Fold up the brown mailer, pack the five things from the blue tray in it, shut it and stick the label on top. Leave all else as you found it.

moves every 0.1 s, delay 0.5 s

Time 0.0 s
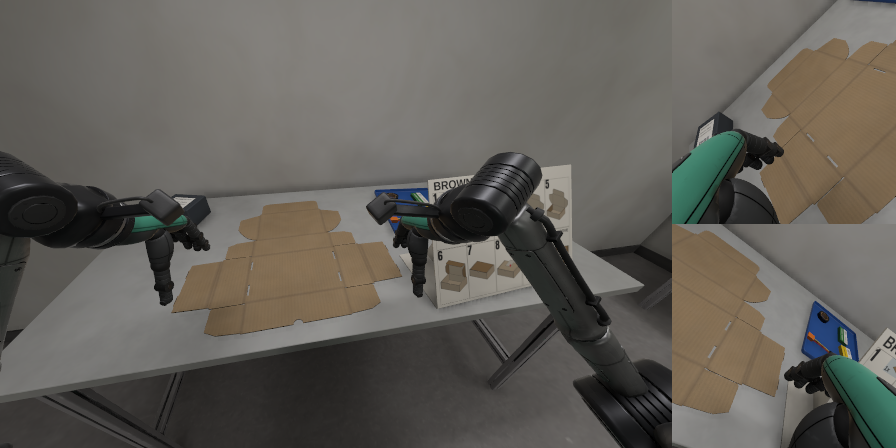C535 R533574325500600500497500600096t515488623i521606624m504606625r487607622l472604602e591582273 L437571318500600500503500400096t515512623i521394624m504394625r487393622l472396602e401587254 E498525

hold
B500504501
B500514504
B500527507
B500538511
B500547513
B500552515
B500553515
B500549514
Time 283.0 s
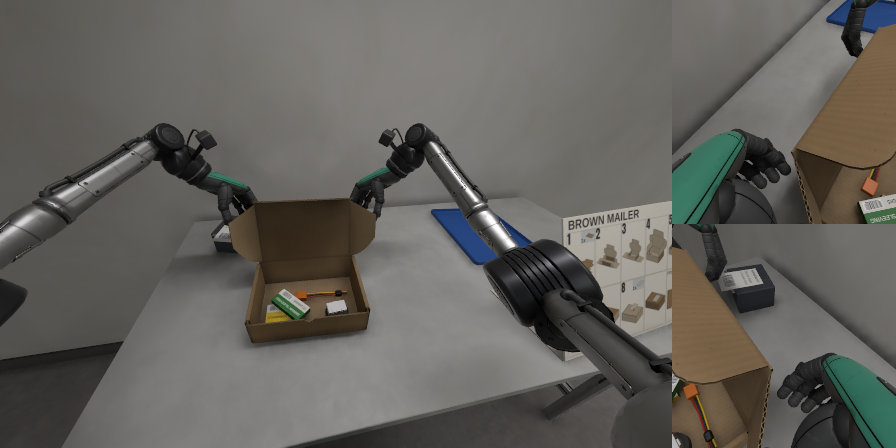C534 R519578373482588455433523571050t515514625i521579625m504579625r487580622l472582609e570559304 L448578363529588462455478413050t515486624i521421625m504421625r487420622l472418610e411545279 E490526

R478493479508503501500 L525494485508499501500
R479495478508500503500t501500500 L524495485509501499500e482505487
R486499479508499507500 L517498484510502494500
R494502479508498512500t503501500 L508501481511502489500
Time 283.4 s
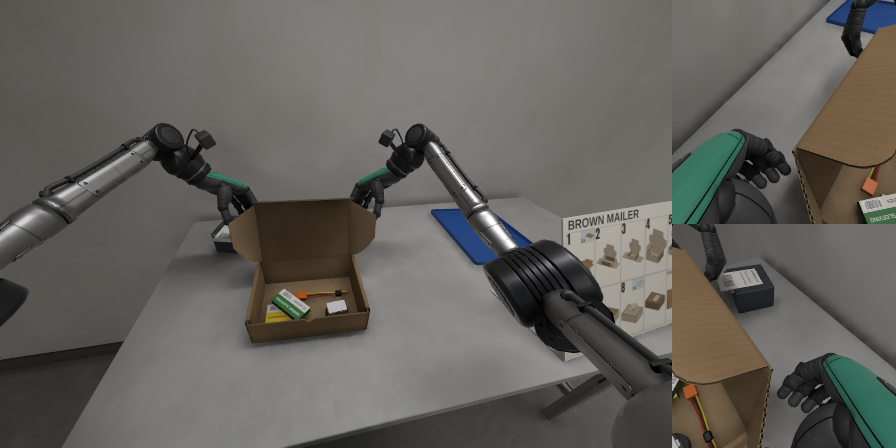C534 R519578373482588455434523571050t515514625i521579625m504579625r487580622l472582609e570559304 L448578363529588462455478413050t515486624i521421625m504421625r487420622l472418610e411545279 E490526

R501503478508498515500t504502500 L503503479512501487500
R504504477509498516500 L502504478513501487500t503497500
R505506478511498514500t505503500 L502506478514502489500t504497500
R504508479514498512500 L501509478516502493500
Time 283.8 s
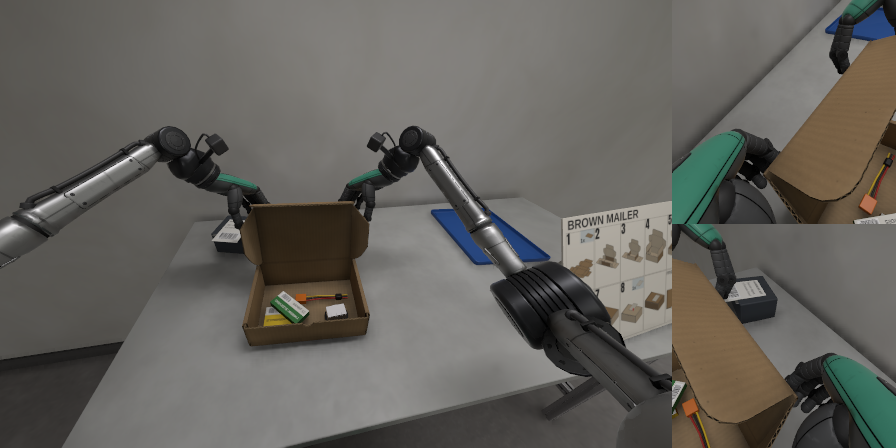C534 R512576366479592466436514576051t513513624i521579625m504579625r487580622l472582609e575567300 L457576359529592473457487411051t513487624i521421625m504421625r487420622l472418610e403548273 E490526

R503509479516498510500 L501511479518502495500t504497500
R503510479516498508500t504502500 L502511480518502496500t503497500
R502512482517499506500 L502512481518501499500
R502513484518500503500 L502513484518500502500
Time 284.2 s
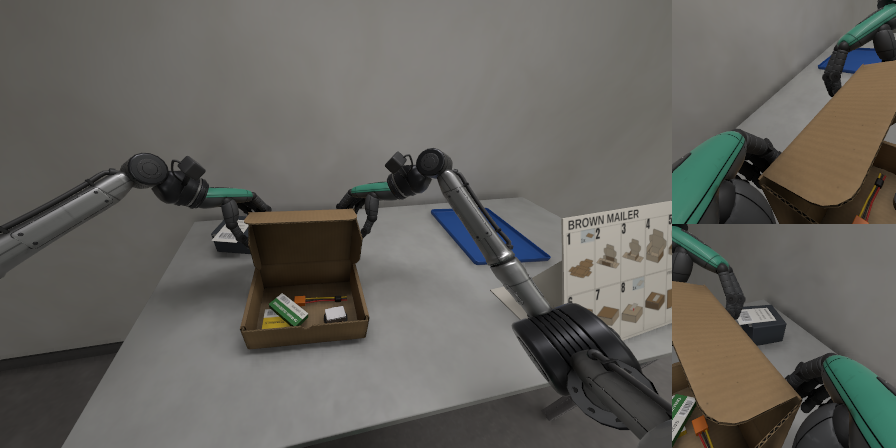C534 R510576357462590477433491574051t513513624i521579625m504579625r487580622l472582609e584579290 L460577351543590489455511412052t513487624i521421625m504421625r487420622l472418610e392556261 E490526

R502513486518501501500 L502513486517499504500
R501513487518502500500t501502501 L502513487517498505500
R500513487519503499500 L502514488517497506500t500498500
R500514487519503499500t500501500 L502515489518497506500i500503500
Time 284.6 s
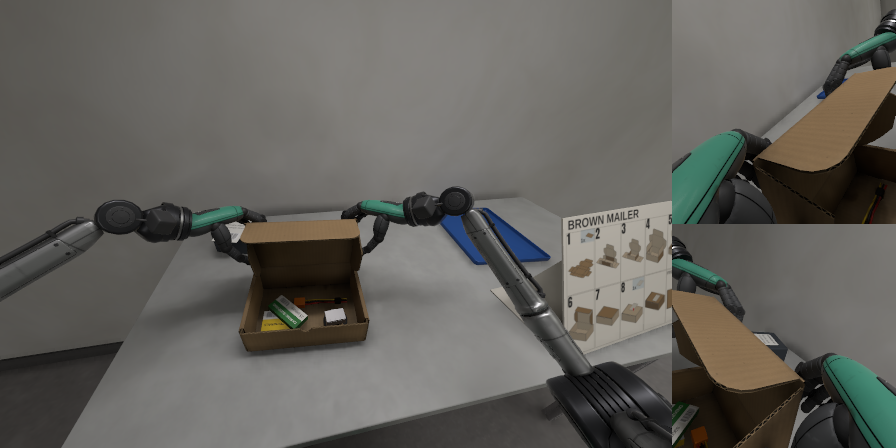C534 R512579349450586495434466567050t516514624i521579625m504579625r487580622l472582609e591589275 L461580343550586510454536419051t516486624i521420625m504421625r487420622l472418610e385562246 E490526

R501515489519503499500 L503515490518497505500
R501516491518503499500t500501500 L502515491517497505500
R501515493516503499500t500501500 L502513492515498504500t500498500i500503500
R502512495513503499500 L501512495513498504500i500503500
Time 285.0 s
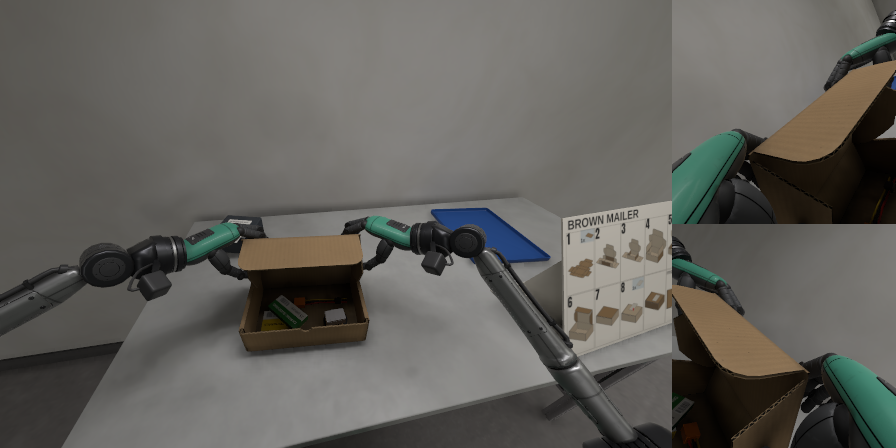C534 R512584343447583519436447556050t517515624i521580625m504579625r487580622l472582609e595595260 L461584337546583532453553430051t516485624i521419625m504421625r487420622l472418610e381563235 E490526

R502508498508502500500i500498500 L499508498508498502500i500504500
R501505500t500501500
hold
hold
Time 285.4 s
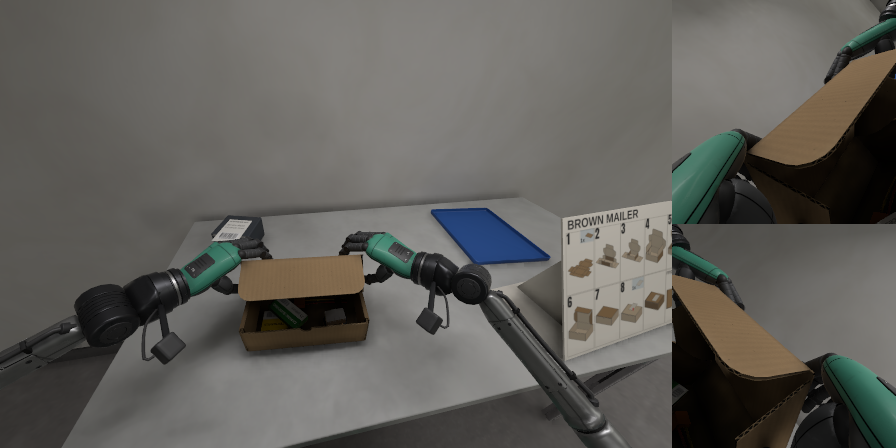C534 R513589339450575543438434542050t516515624i521580625m504579625r487580622l472582609e597599245 L462589333538575555451566443050t516486624i521420625m504421625r487420622l472418610e380567227 E490526

R507490503498500500500t500498500i499500500m500503500r500503500l500503500 L488498503t501501500i501501500m500497500r500497500l500497500
R512477505497501500500t500491500i500507501m500508500r500508500l500508500 L478493504500499499500t501508500i501494500m500491500r500492500l500492499
R511462499493502500500t500490500i500509500m500509500r500508500l501506500 L481493501501496494500t500510500i501492500r500492500
R506453491490503500500m500506500l501502500 L490496496502492488500t500508500i500492500
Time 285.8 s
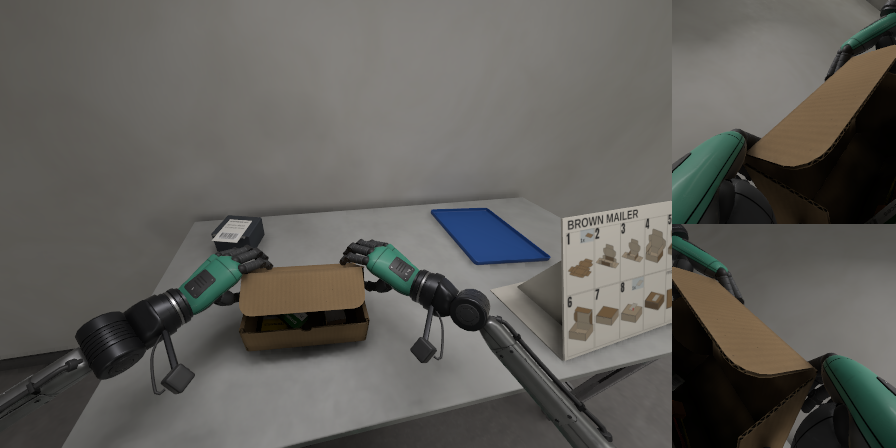C534 R513592338451569554439429535050t516515624i521580625m504579625r487580622l472582609e597599239 L462592332535568564450571451051t515486624i521420626m504421625r487420622l472418610e383575221 E490526

R503449487487504500500t500497500l500501500 L495499493502490486500t499503500i500494499
R500452486486505500500 L495499493503489486500i500498500
R493467489484505501500 L495499494503488485500l500499500
R486483493483505501500i500499500 L495499494503488485500i499501500
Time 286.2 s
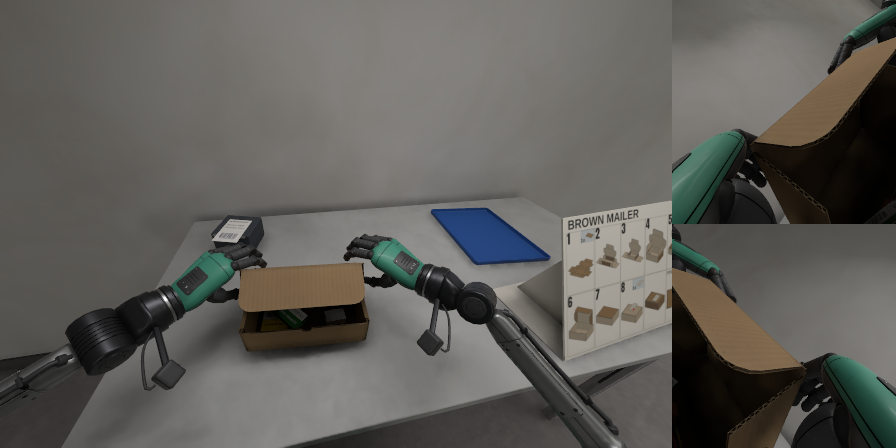C534 R516588339451570552439430537054t515513625i521582626m504582626r487583622l472586609e599598240 L457590333534568564451571451054t516487624i521419626m504417625r487417622l472414609e381570221 E490526

R483494495483506501500 L496498494503489485500i499502500
R481498496483506501500 L496498494503489485500
R480500496482505501500 L497498493502489486500i500501500
R480500495482505501500 L498499493502490486500
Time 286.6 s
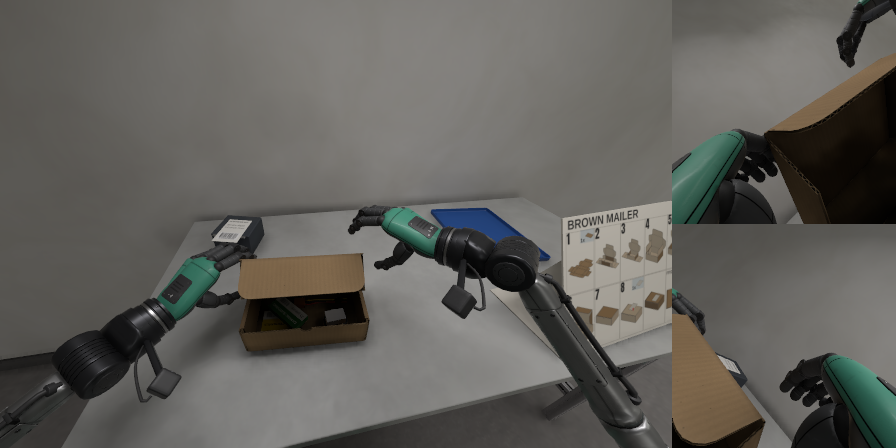C534 R517570335453577543441436550068t515505625i521589625m504588626r487588622l473590609e599596252 L455589331538561570468579448069t515495624i522411625m504412625r487412622l472410609e390584210 E490526

R479500495483505501500 L503506496502492489500
R479500496483505501500 L507512498502494492500
R479500496482505501500 L507516499
R480500495482505501500 L504516499
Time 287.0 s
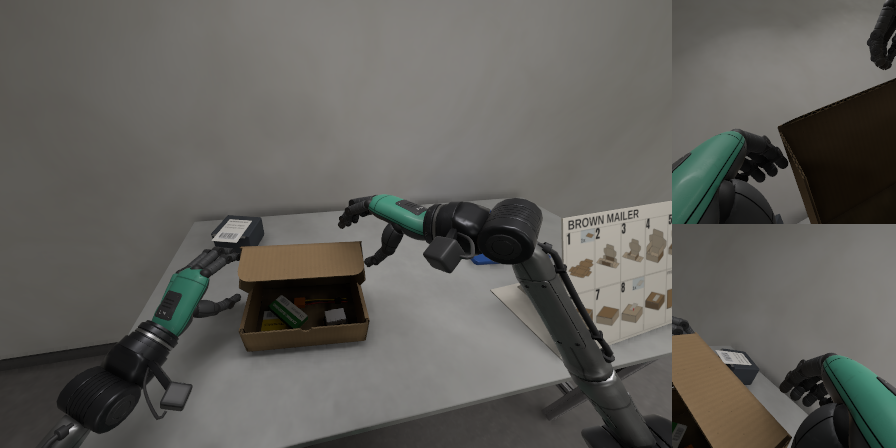C534 R511564331456586525448453571068t515505625i521588625m504588625r487588622l472590609e595593266 L452588328538548579499586449068t515495624i521412625m504412625r487412622l472409609e409599199 E490526

R480500495483506501500 L502511500
R481503495483506501500
R484511497485504500500 Lt499506500
R488519498489503500500 Lt499508500
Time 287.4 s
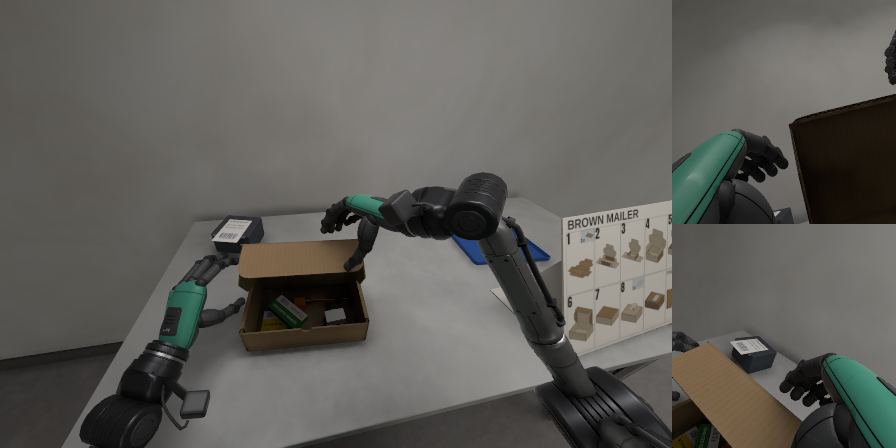C534 R503564328456589507453470583068t515505625i521588625m504588625r487588622l472590609e586590277 L453589327535540585517586452068t515495624i521412625m504412625r487412622l472409609e427606193 E490526

R493525499494502500500 Lt499509500
R498526500m499508502e502513484 Lt499510499
R500516500m499504500 Lt498511499
Lt497512499
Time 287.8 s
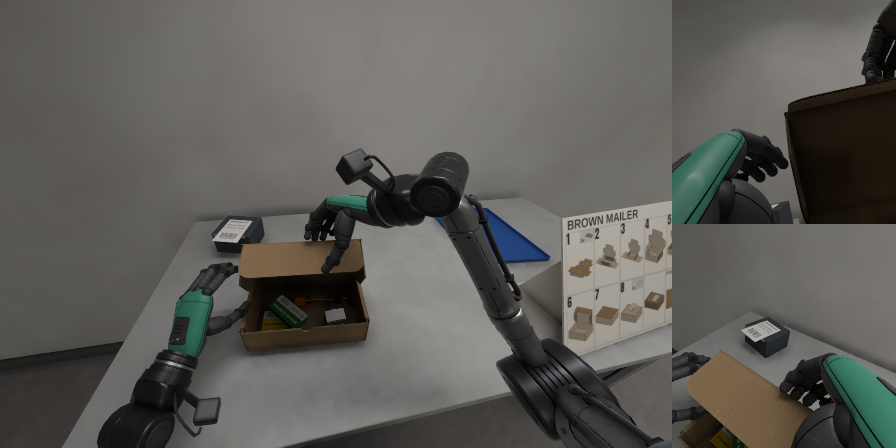C534 R493565325454587485462495592068t515505625i521588625m504588625r487589622l472590609e576589285 L454593327535539585520586453062t516489625i521412625m504412625r487412622l472409609e428606192 E490526

R500502500m500499500 Lt497513499
R500501500499500500500 Lt497514499
R500502501499499500500 Lt497514499
R500508506500497500500 Lt497515498
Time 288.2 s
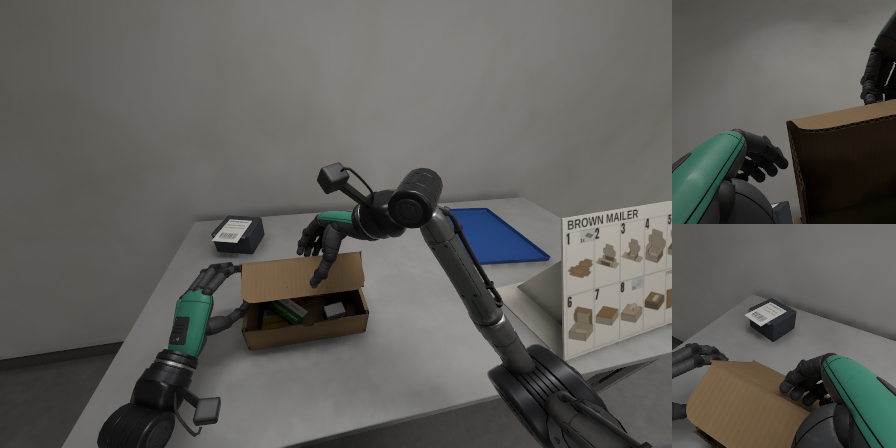C534 R490573324453586478465505593068t515505625i521588625m504589626r488589622l472590609e574592282 L454593327535539585520586453062t517489625i521412625m504412625r487412622l472409609e428606192 E490526

R499516510502496500500m500498500r499498500 Lt497515498
R499520508505496501500 Lt497516498
R500522503509497502500
R501523498513498503500r500498500 Lt496516498
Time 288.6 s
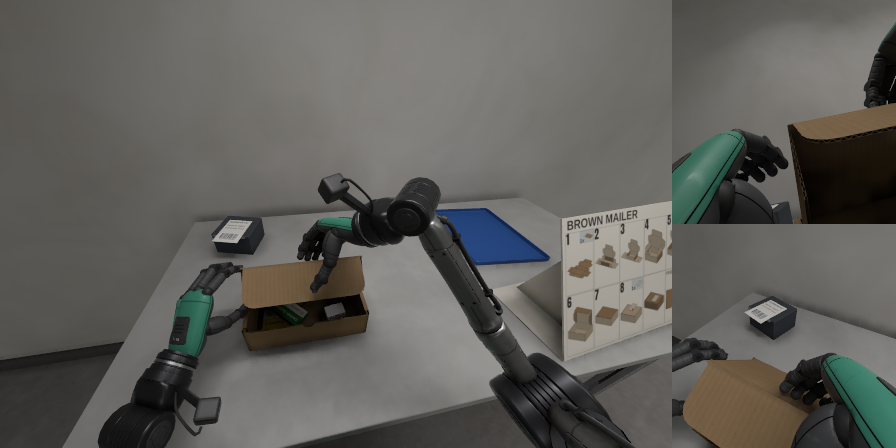C534 R490575324453586478465504593069t515505625i521588625m504590626r488590622l472590609e574593281 L454593327535538586520586453063t516490625i521412625m504412625r487412622l472409609e428606192 E490526

R501524496516500503500 Lt496517498
R500528496515500503500i500499500m500498500r500498500l500499500
R499531497511499503500t499506500i500496500r499498501l500495500 L500504500t497516498
R499532496504499500500t499508500i500493500m499494500r499498501 L497501501500497500500t497515497
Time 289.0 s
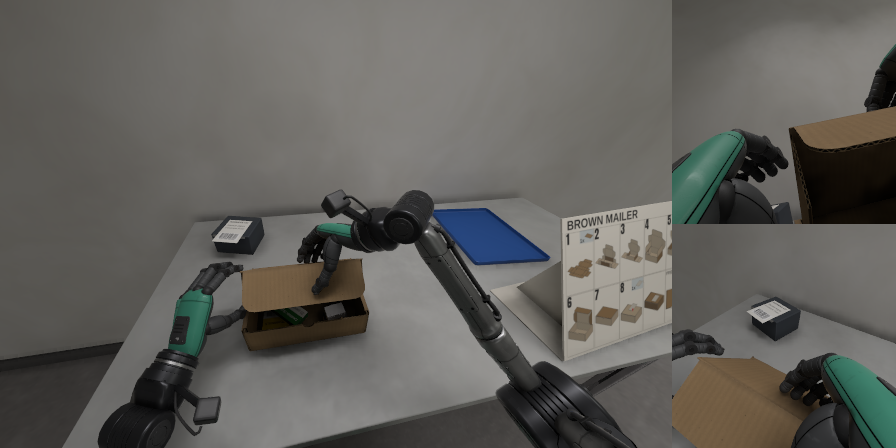C534 R490581327453586480460499591069t515505625i521588625m504589626r487589621l472590609e576594279 L454593327535538586520586453064t516491624i521412625m504412625r487412622l472409609e428606192 E490526

R499531493495500497500r499497501l500499500 L492496501501494500500t498515497
R499516497489500495500t500506500l500498500 L483492499t497512497
R499502500484500493500i499497500m500496500 L475489497t498506498
R499498500482500491500t500506500m500495500l500499500 L475484497t500497500
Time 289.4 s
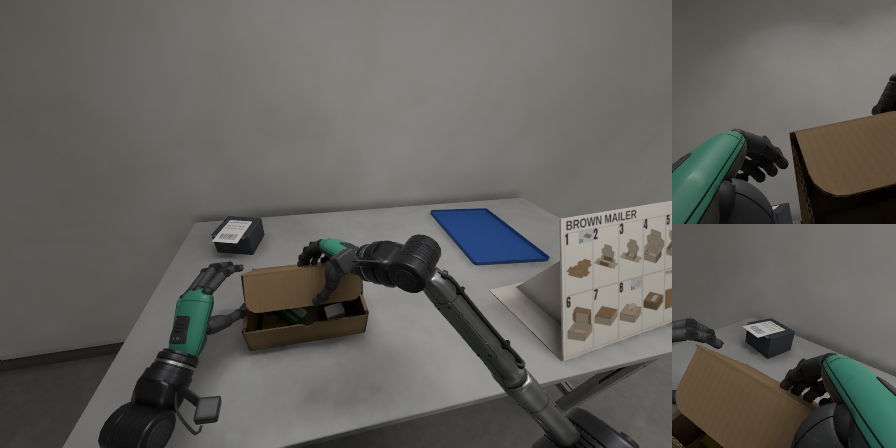C534 R490587328448585502460473588073t516505625i522592625m505594625r488593621l472589609e583599267 L454593327535538586520586453065t515492625i521412625m504412625r487412622l472409609e427606193 E490526

R499498499482500491500t499503500l500499500 L481482498t502490502
R500499499484500492500i500499500m500496500r500499500 L491487499t502490502
R501501498487500493500t499496500i500505500m500501500l500501501 Lt501494502
R502507494491500495500t500493500i500506500m500503500r500492501l500504501
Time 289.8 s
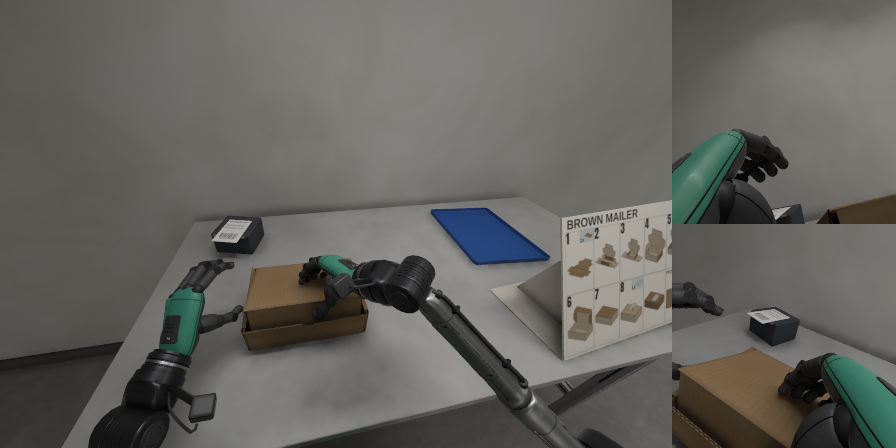C534 R490595325451587497459480589062t516510625i521584625m504590625r488593621l473586609e585601261 L449590326530538588523587455078t513505622i521412625m504412625r487412622l472409609e431606191 E490526

R502512492r499490501
R502510494r499489501l500503499
R501505497r499493500
hold
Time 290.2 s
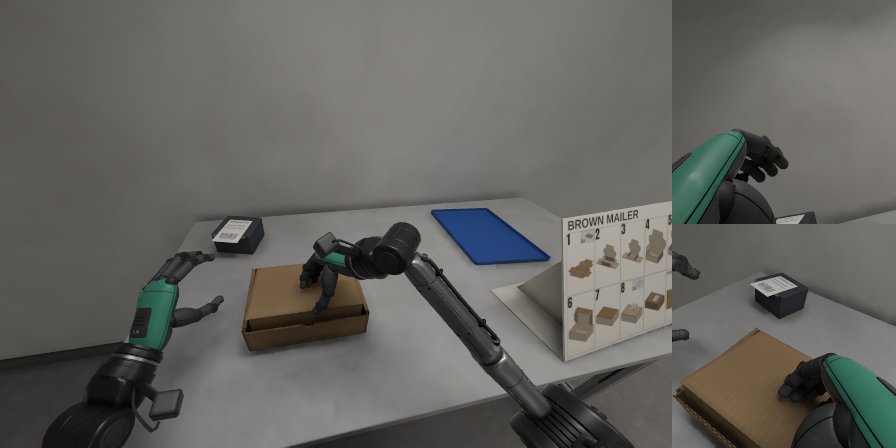C534 R490595324462589476458506591055t515513625i521582625m504585625r488595621l473584609e579598272 L443585325530538588522586455069t515496624i521412625m504412625r487412622l472409609e425604190 E490526

R500502500
Rr498498501
hold
R500494500t500504499i500494500m500495500r499494500l499499499 L496502506500499502500t500495500i500506500m500506500r500506500l500506500
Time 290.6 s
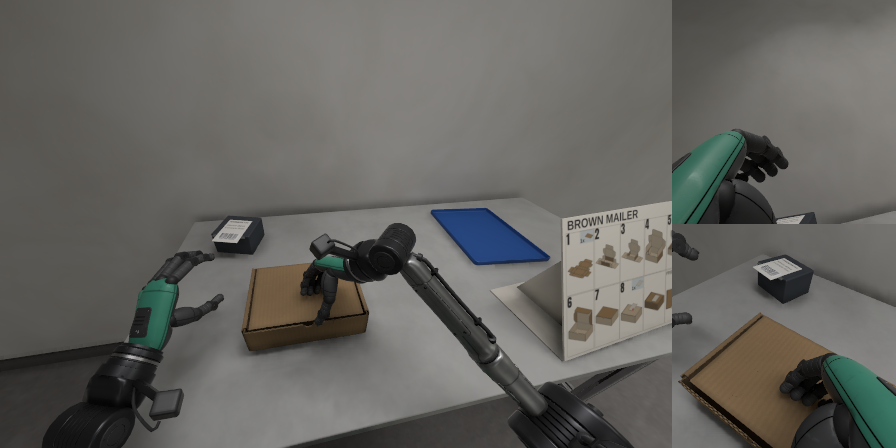C534 R491598322464589472459512590066t515506625i521587625m504588625r488588621l473587610e578598273 L443584325530537588522587455068t515495625i521412625m504412625r487412622l472409609e425604191 E490526

R501479500500499500500r500495500 L491505519499499505500t500490500i500511500m500511500r500511500l500512501
R503473503502495500500t500505500i500494500m500495500r500495500l499500499 L485507532498498508500t500489500i500512500m500512500r500512500l500512500
R507481507504489500500t500505500i500495500m500495500r500495500l499502499 L481508541497498510500t500489500i500512500m500512500r500512500l500511500
R510491509506484499500t500505500i500495500m500495500r500495500l499503498 L479510545496498511500t500490500i500505500m500505500r500505500l500504500
R512496509506482499500t500505500i500495500m500495500r500495500 L477510546496498511500t500497500i500505500m500505500r500505500l500504500
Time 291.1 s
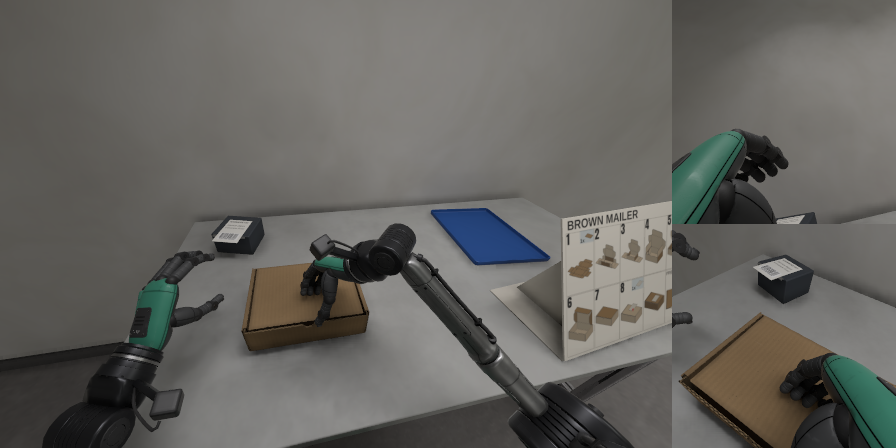C534 R491598322464589472459512590067t515506625i521587625m504588625r488586622l473587610e578598273 L443585325530537588523587455068t515495625i521412625m504412625r487412622l472409609e425604191 E490526

R511497509506482499500t500504500i500495500m500495500r500495500l499508498 L476510545497497511500t500497500
R511498509506483499500t500504500i500496500m500495500r500495500 L476509544497497511500
R511498509507483499500t500504500i501496500m500495500r500495500 L479507540497498511500t501492498i500504499m500503499
R512499508506482499500t500504500i501496500m500495500r500495500 L483506534497498509500t500498500i500501500m500501500
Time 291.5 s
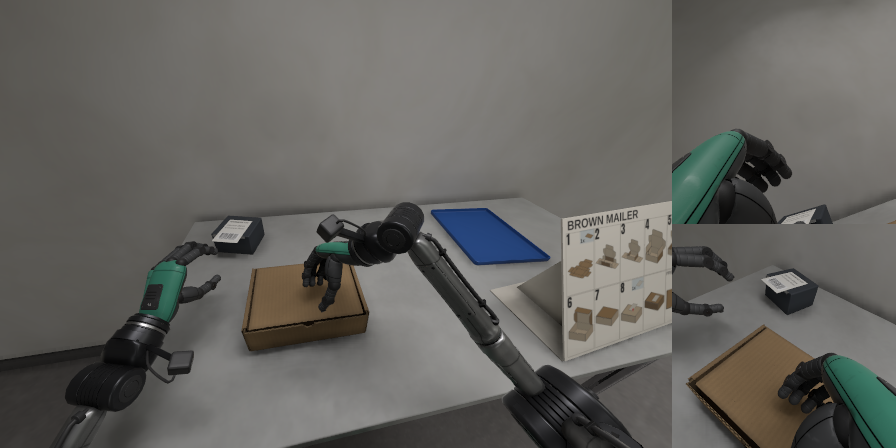C534 R493590323467590471452510587054t515512624i521580625m504582625r487579622l474583611e578595277 L437587337524542587515587454043t515483625i521425625m504425625r487425622l472423609e421606202 E490526

R512499507506482499500t500504500i500496500m500495500r500495500 L489504523498499506500i500499500
R512499506506483499500i500496500m500495500r500495500 L495502510
R511498506506483499500t499503500i500496500m500495500r500495500 Lm500499500
R511498508506483499500t499503500i500496500m500495500r500495500
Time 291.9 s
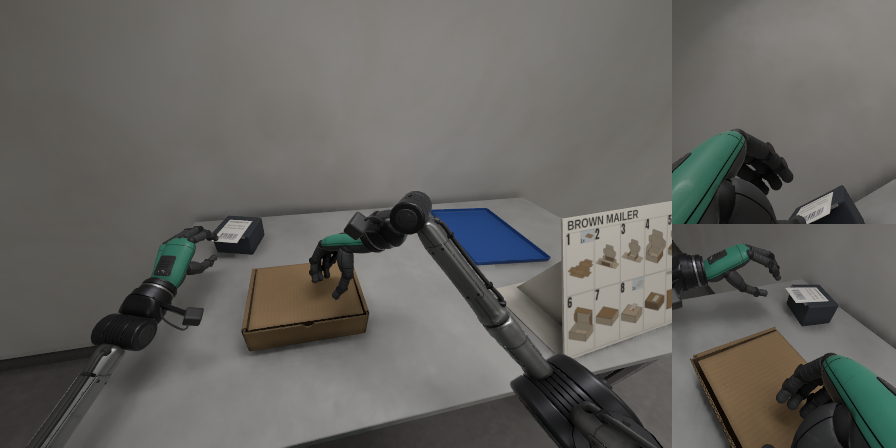C534 R498588327477594473428503570041t515518624i521574625m504574625r487572622l473589609e581591280 L426592359513550585501586449033t515478625i521430625m504430625r487430622l472427609e412603221 E490526

R511498509507482499500t500503500i500496500m500495500r500495500
R511499508507482499500t500503500i500496500m500495500r500495500
R511499508506483499500t500504500i500496500m500495500r500495500
R511498508506483499500i500496500m500495500r500495500
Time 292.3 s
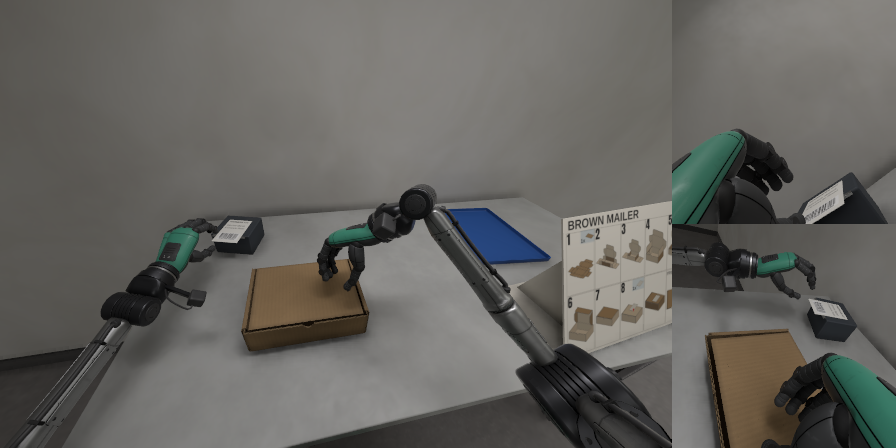C534 R504588330486596477413499549032t516522624i521569625m504568625r487566622l472590609e583588282 L421594367508553584495585447031t515476625i521430625m504431625r487430622l472427609e408599230 E490526

R511498508506482498500t500504500i500496500m500495500r500495500
R511498508506482498500t500504500i500496500m500495500r500495500
R511499508506483499500t500504500i500496500m500495500r500495500
R511499508507483499500t500504500i500495500m500495500
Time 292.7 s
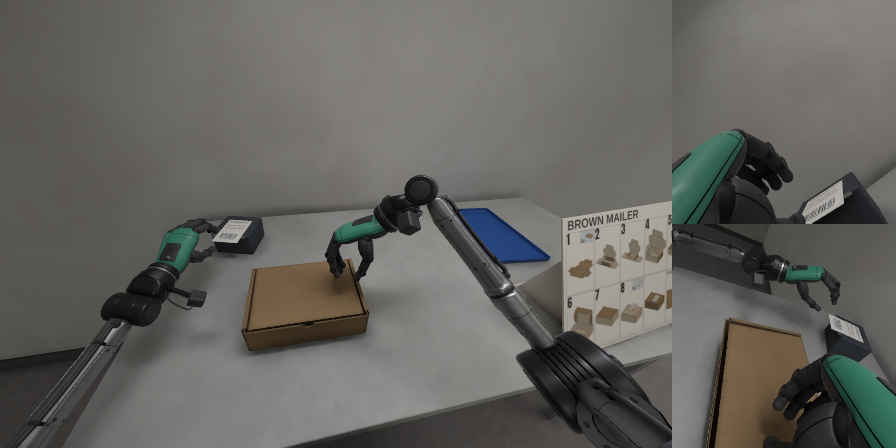C534 R509588334492598483403496524023t515525624i521564625m504562625r488560622l472590609e583585285 L421594367508553584495585447031t515476625i521430625m504430625r487430622l472427609e408599230 E490526

R511498507506484499500t500504500i500495500m500495500
R509498506505486499500t500504500i500495500e504487507
R506499504504490499500t500504500i500495500e507488505
Rt500504500
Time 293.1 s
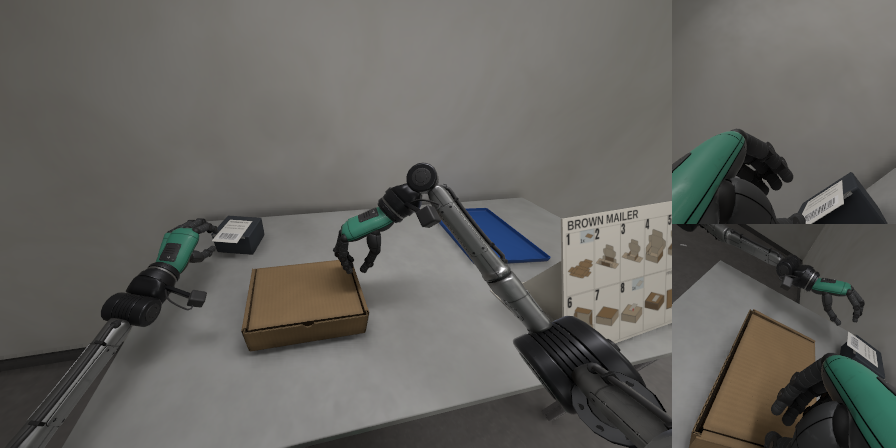C534 R514587338498600491400497498012t515530624i521559625m504556625r488554622l472590609e583581288 L421594367508553584495585447031t515476625i521430625m504430625r487430622l472427609e408599230 E490526

R501500500500499500500t500504500
Rt500504500 L500499500
Rt500504500
Rt500504500
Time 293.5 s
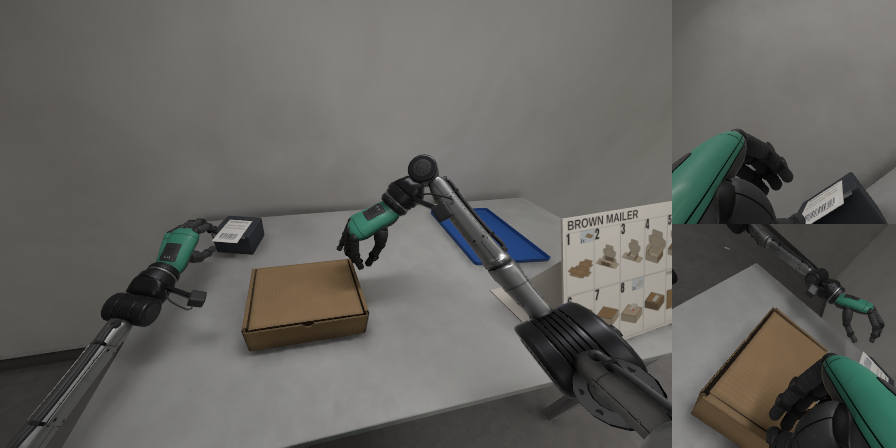C534 R518587341500600499403500476002t515535624i521553626m504550625r488551622l472590609e583577291 L421594367508553584495585447031t515476625i521430625m504430625r487430622l472427609e408599230 E490526

Rt500503499i500498499 Le498499500
Rt501512495i499493497m500497498 Le496497500
Rt502522491i498487495m500494497l500499500 Le494496500
Rt504528486i498484493m500493496 Le494496500
